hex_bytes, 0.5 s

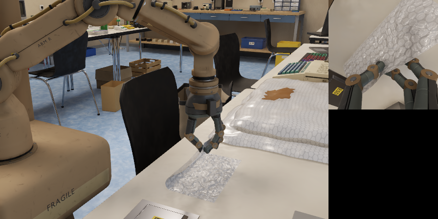R 86 313 666, 4 100 -1, 95 -3 31, 8, tips 0 -5 121, 10 32 124, -10 3 120. Camera 1122, 0 32 95, 100 0 0

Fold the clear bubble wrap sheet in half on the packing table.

7AD83881B7E47C9802F0B800800800800800800800800800
